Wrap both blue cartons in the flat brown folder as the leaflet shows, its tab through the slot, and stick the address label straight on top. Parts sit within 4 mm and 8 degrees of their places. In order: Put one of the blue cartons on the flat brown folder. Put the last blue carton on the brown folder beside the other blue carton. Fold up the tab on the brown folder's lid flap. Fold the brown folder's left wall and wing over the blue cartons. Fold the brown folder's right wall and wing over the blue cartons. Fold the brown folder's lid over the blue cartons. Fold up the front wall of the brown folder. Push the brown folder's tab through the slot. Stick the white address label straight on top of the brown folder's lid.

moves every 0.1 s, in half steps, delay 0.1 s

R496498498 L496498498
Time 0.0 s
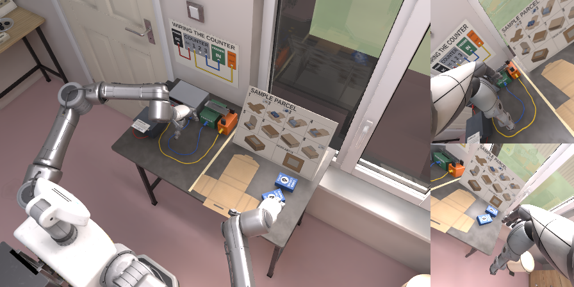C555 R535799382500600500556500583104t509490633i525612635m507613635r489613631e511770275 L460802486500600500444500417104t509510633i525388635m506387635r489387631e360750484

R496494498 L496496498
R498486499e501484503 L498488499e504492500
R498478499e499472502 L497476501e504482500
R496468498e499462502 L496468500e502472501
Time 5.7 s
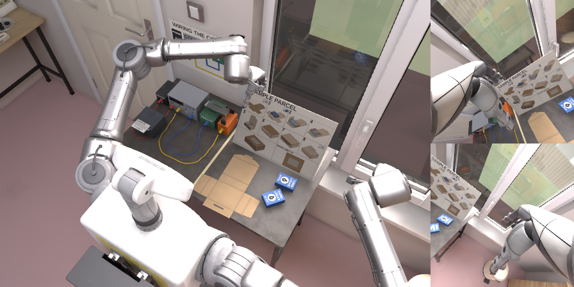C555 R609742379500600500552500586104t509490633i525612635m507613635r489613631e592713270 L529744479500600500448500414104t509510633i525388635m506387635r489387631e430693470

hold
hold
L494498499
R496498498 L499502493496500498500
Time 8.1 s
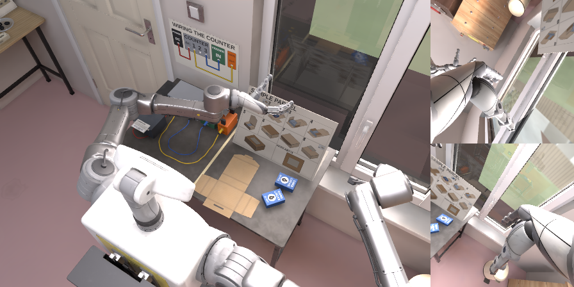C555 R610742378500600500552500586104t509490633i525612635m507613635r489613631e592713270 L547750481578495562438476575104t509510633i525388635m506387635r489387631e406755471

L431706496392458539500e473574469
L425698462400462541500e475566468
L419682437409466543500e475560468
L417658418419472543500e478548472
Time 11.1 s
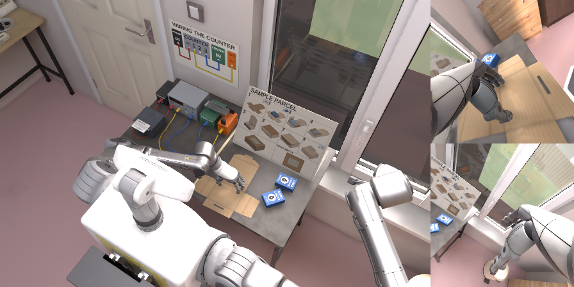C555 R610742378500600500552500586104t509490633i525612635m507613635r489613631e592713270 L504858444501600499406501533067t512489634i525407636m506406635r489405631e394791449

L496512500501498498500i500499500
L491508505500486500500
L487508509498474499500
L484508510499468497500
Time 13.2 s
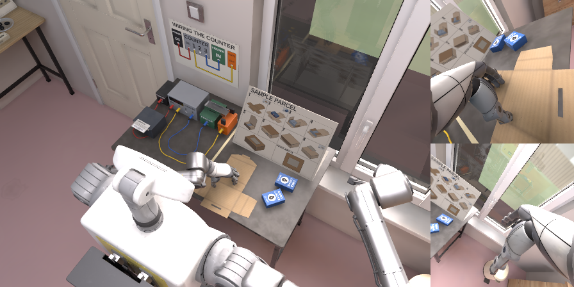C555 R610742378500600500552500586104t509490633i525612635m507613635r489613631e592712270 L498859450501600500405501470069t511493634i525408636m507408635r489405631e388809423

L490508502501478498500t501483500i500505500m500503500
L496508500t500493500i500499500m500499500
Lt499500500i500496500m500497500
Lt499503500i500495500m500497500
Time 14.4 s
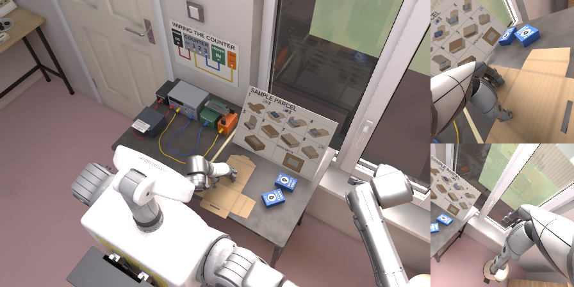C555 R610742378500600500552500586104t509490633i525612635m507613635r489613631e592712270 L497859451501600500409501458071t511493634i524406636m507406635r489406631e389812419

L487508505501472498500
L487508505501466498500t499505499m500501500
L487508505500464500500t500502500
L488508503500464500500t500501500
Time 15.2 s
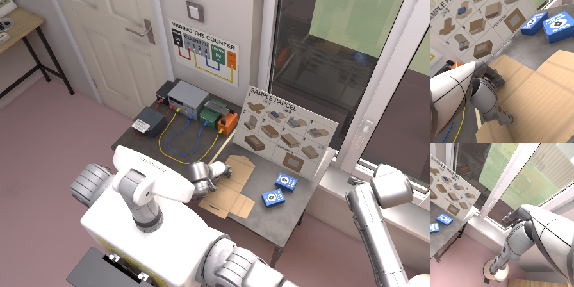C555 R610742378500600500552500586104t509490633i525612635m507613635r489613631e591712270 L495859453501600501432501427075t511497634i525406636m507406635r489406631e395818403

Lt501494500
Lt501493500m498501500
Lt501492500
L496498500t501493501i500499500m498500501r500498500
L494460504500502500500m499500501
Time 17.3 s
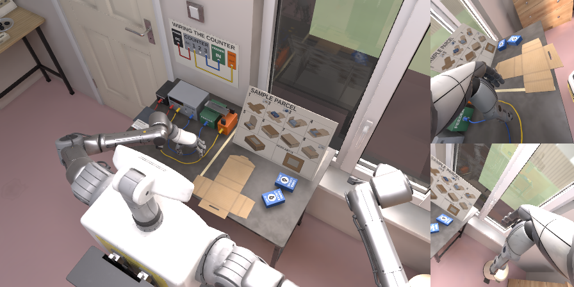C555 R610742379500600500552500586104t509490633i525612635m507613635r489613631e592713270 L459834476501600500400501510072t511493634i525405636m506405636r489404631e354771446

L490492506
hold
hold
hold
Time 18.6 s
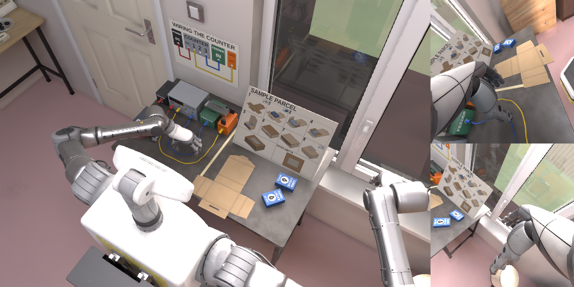C555 R617766384486599498528506596104t509490633i525612635m507613635r489613631e596735279 L457832478501600500401502516072t511493634i525405636m506405636r489404631e355769446

R469626583506452510500e519590589
R447624601509446509500e517576603
R428622614511440505500e512568619
R412610620513438502500e505556629
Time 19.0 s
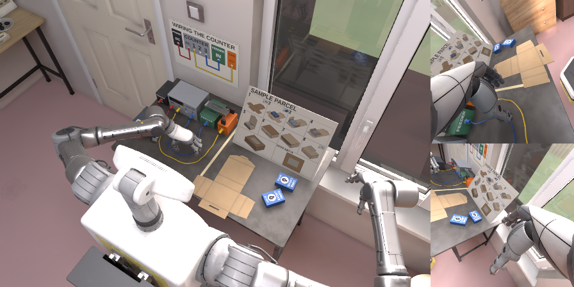C555 R609794404479598495488503599104t509490633i525612635m507613635r489613631e600752301 L457833478501600500401501516072t511493634i525405636m506405636r489404631e354769446

R399600618512438497500e499544637
R395586612513440491500e491528635
R398574602514442489500e485514633
R405562587512444488500e481502624
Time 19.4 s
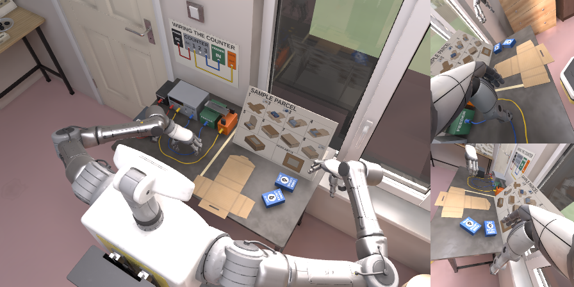C555 R588816430484599494444496583104t509490633i525612635m507613635r489613631e599759331 L457833478501600500401502516072t511493634i525405636m506405636r489404631e354769446

R416548573511450485500e479496609
R431536560511458485500e477490593
R448526544510466489500e479488576
R463518531507474490500e481490558
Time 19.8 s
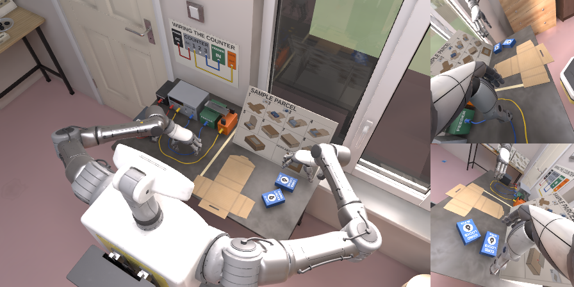C555 R571827446496600497418498557104t509490633i525612635m507613635r489613631e594757352 L457833478502600499401502516072t511493634i525405636m506405636r489404631e354769446

R476510517505484494500e487494536
R488502506504494497500
R497498501501498498500
hold
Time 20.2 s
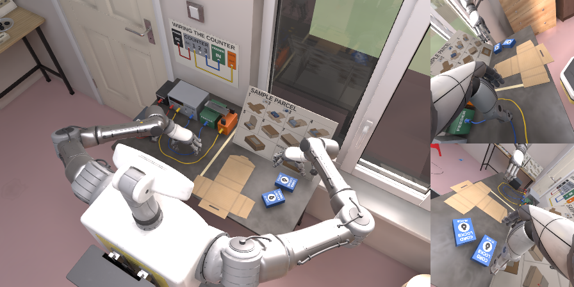C555 R567829449500600500412500548104t509490633i525612635m507613635r489613631e593756356 L457833478502600499401502516072t511493634i525405636m506405636r489404631e354769446

hold
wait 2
R500498496
R499498493
hold
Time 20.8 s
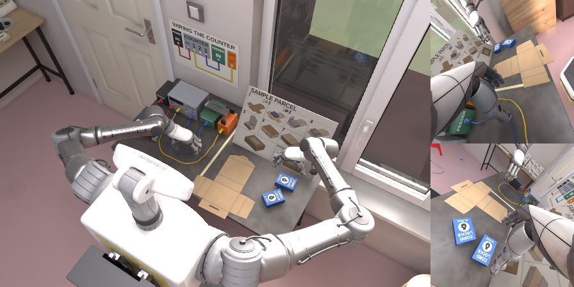C555 R567829449500600500412500548104t509490633i525612635m507613635r489613631e593756356 L457833478502600499401502516072t511493634i525405636m506405636r489404631e354769446

hold
hold
R499532497t500501500i500499500r500498500
R501568498t500507502i500496501m500498500
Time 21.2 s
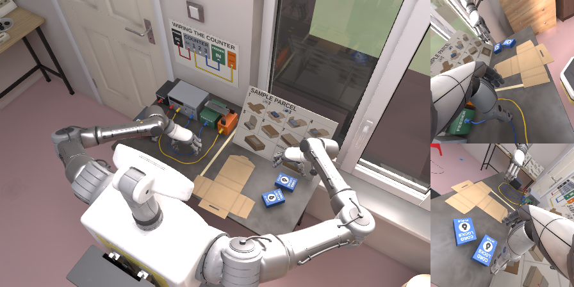C555 R567832449500600500412500548104t509490633i525612635m507613635r489613631e592757356 L457833478502600499401502516072t511493634i525405636m506405636r489404631e354769446

R501582498t500501500i500499500m500499500r500499500
R499580497m500498500
R499580497i500501500m500499500e468540520
R500574496502502501500t500499500e469536523
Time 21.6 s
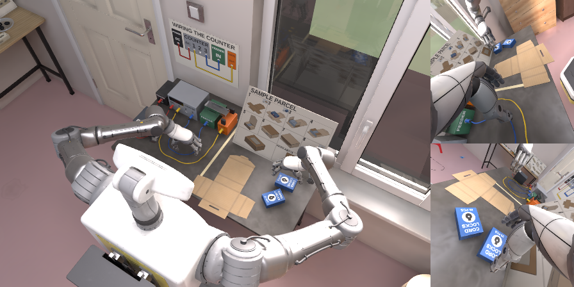C555 R567851449500600499412500548103t509492633i525611635m506611635r489612631e586767359 L457833478502600499401502516072t511493634i525405636m506405636r489404631e354769446

R499544497
R501512498
hold
hold
hold
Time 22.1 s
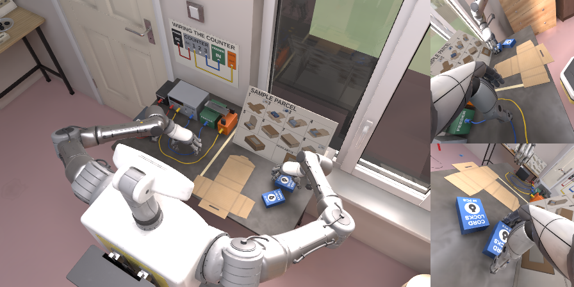C555 R567856449499600500412499548103t509492634i525611635m506611635r489612631e584770361 L457833478502600499401502516072t511493634i525405636m506405636r489404631e354769446

Rt500502500m500498500r500498500
Rt501505500i500497500m500495500r500495500
Rt501508500i500493500m500492500r500492500
Rt502509500i500491500m500490500r500490500
Rt501504500i500491500m500495500r500495500
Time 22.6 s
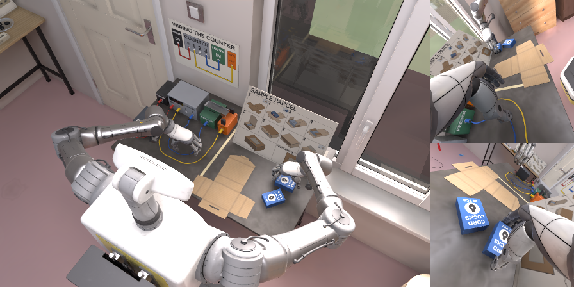C555 R567856449499600500412499548089t510499634i525605636m506604635r489605631e584770361 L457833478502600499401502516072t511493634i525405636m506405636r489404631e354769446

R499498497t501505500i500496500m500495500r500495500
Rt500502500i500502500m500499500r500495500
Rt501511501i500498500m500498500
Rt501519501i500492501m500496500r500498500
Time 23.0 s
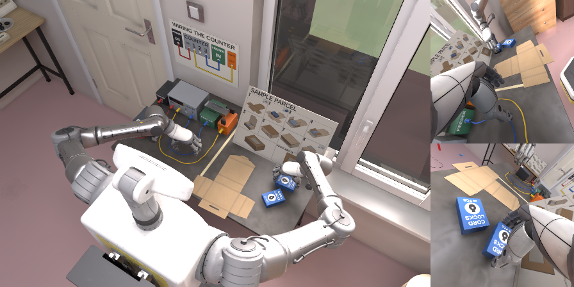C555 R567857449499600500412499548084t510501634i525601636m506600635r489599631e584770361 L457833478502600499401502516072t511493634i525405636m506405636r489404631e354769446

Rt501525500i499488501m500494500r500497500
R499492497t501524500m500493500
R496460498500498500500t501523499r500496500
R490430497500494500500t501522499
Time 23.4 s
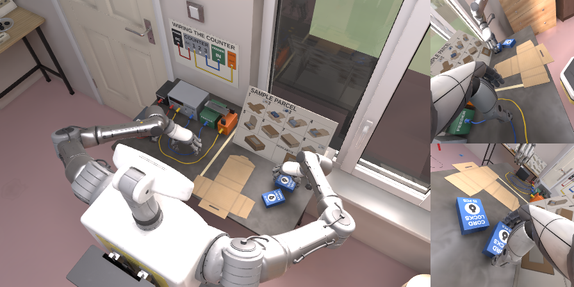C555 R567855449499600500412499548080t511504634i525600636m506600635r489600631e585768360 L457833478502600499401502516072t511493634i525405636m506405636r489404631e354769446

R469438494500482500500t500522499
R449462491500470500500t500522499r500495501
R438484490500464500500t500522499
R435494491500462500500t500522499
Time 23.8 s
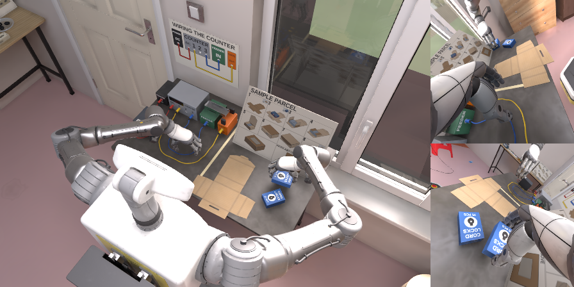C555 R559844448500600500406500533080t511504634i525600636m506600635r488600631e586765361 L457833478502600499401502516072t511493634i525405636m506405636r489404631e354769446

R435498491500464500500t500522499r500496500
R435498491499464502500t500522499e475500539
R436498489499464502500t500522499
R438498490500464500500t500522499
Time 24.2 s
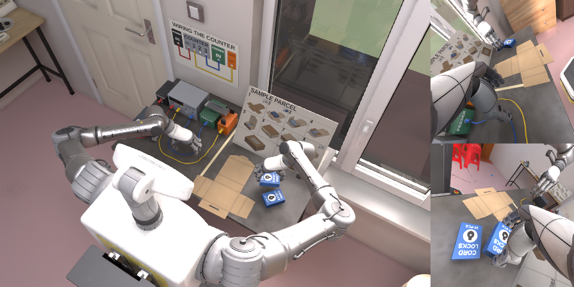C555 R545844446500600500400500505080t511504634i525600636m506600635r488600631e582765368 L457833478502600499401502516072t511493634i525405636m506405636r489404631e354769446

R437500492500464500500t500522499
R437498492500464500500t500522499
R436498489500464500500t499522499
R438498490500464500500t499522499
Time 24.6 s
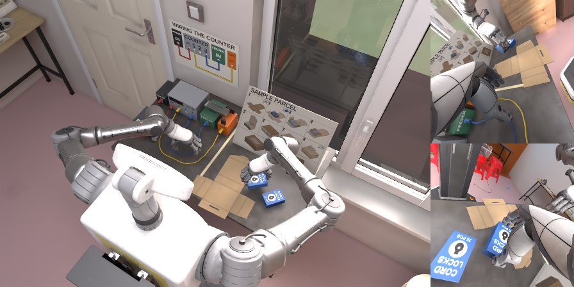C555 R531844445500600501403500477080t511504634i525600636m506600635r488600631e575766375 L457833478502600499401502516072t511493634i525405636m506405636r489404631e354769446

R438498490500464500500t499522499
R436498489498464499500t499522499
R436498489498464499500t499522499r501496500e456496545
R437498492500464500500t499522499
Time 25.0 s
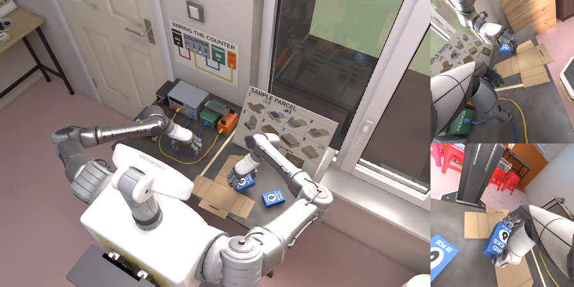C555 R517844443500600500413500451080t511504634i525600636m506600635r488600631e567767384 L457833478502600499401502516072t511493634i525405636m506405636r489404631e354769446

R438498490500464500500t499522499
R438498490500464500500t499522499
R438498490500464500500t499522499
R438498490500464500500t499522499
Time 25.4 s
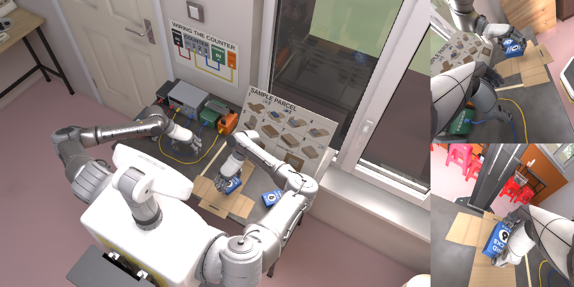C555 R503845442500600500430500429080t511504634i525600636m506600635r489600631e556767392 L457833478502600499401502516072t511493634i525405636m506405636r489404631e354770446

R436498489500464500500t499522499
R443498490500468500500t498522499
R465498494500480500500t498522499
R488498497t498522499
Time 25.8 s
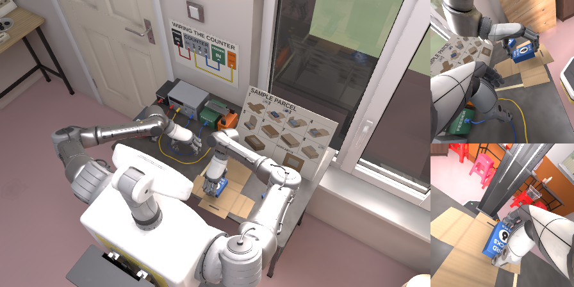C555 R490845440500600500450500413080t511504634i525600636m506600635r489600631e546767398 L457833478502600499401502516072t511493634i525405636m506405636r489404631e354770446

Rt498522499
Rt498522499i500489501
Rt498522499
Rt498522499
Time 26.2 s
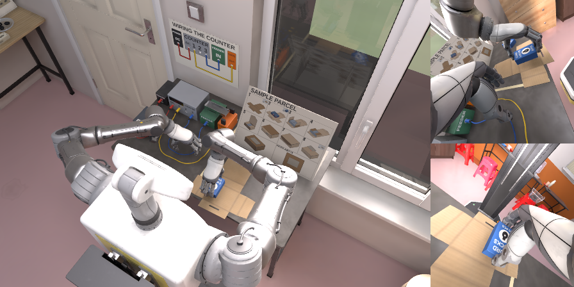C555 R489845440500600500451500413080t511504634i525600636m507600635r489600631e546767398 L457833478502600499401502516072t511493634i525405636m506405636r489404631e354770446

R499502497t498522499r500496500
R501528498t498522499i499489500
R505554498500498500500t498522499e469520501
R505550498t498522499e471518501
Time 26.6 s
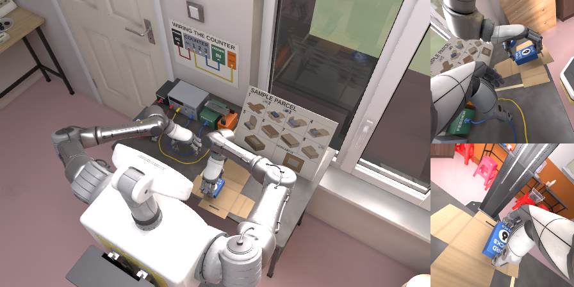C555 R489849440500600500451499413080t511504634i525600636m507600635r489600631e543770397 L457833478502600499401502516072t511493634i525405636m506405636r489404631e354769446

R499532497t498522499e478514500
R499514497t498522499
Rt498522499
Rt498522499
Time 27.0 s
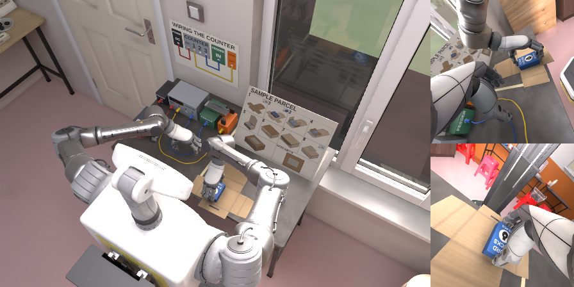C555 R490856441500600499452499412080t511504634i525600636m507600635r489600631e540772397 L457833478502600499401502516072t511493634i525405636m506405636r489404631e354770446

Rt498522499
Rt498522499
Rt498522499r500495501
Rt498516500i500492501m500494500r500497500
Rt499505500i500497500m500498500r500499500
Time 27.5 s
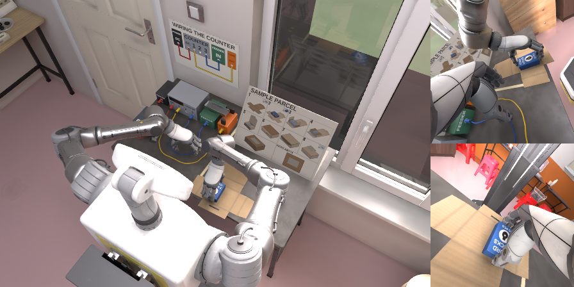C555 R490856441500600500452500412080t511504634i525600636m507600635r489600631e540772397 L457833478502600499401502516072t511493634i525405636m506405636r489404631e354770446

Rt500499500i500501500m500501500r500501500
hold
Ri500501500m500501500r500501500
Rt500501500i500501500m500501500r500501500
Rt500498500i500503500m500503500r500503500
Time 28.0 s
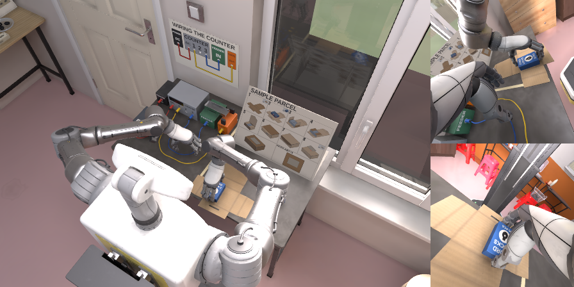C555 R490856441500600500452500412084t510501634i525602636m507602635r489602631e540772397 L457833478502600499401502516072t511493634i525405636m506405636r489404631e354770446

Rt499493500i500507500m500506500r500507500
Rt498489499i500509499m500509500r500509500
Rm500508500r500508500
hold
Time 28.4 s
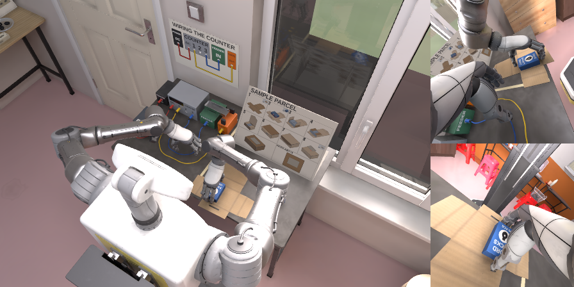C555 R490856441500600500452500412104t509491633i525611635m507611636r489611631e540772397 L457833478502600499401502516072t511493634i525405636m506405636r489404631e354770446

hold
Ri500501500
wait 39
R502492496
R506460496500502500500
R513428495500506500500
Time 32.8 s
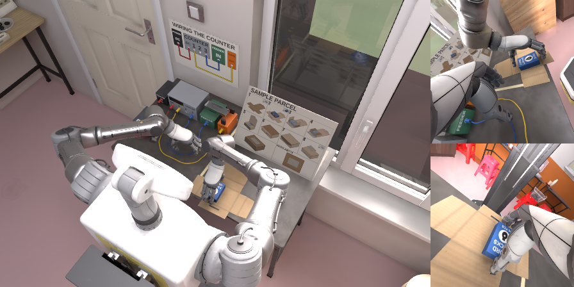C555 R490854440500600500452500412104t509490633i525612635m507613635r489613631e543770397 L457833478502600499401502516072t511493634i525405636m506405636r489404631e354770446

R543436489502514501500
R574460484499524502500e580478467
R590478483499530502500e582484459
R595486481500532500500
